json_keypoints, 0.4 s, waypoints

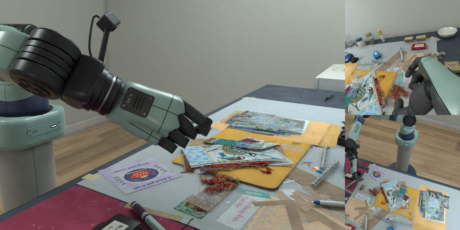R 644 -121 119, 4 79 -61, 100 -5 0, 30, tips 16 16 107, 16 79 108, 6 43 74, -10 41 66, -21 39 59. Camera 905 -577 288, -51 82 -26, 85 53 1
{"arm": {"points": [639.6, -215.2, 192.9, 619.3, -119.4, 119.2, 669.2, -121.8, 119.2], "thumb": [15.7, 16.0, 107.1], "index": [15.8, 78.6, 107.5], "middle": [6.2, 43.4, 74.1], "ring": [-10.0, 40.6, 66.3], "little": [-21.4, 38.7, 59.4]}}

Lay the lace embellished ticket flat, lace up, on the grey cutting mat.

{"done": true}
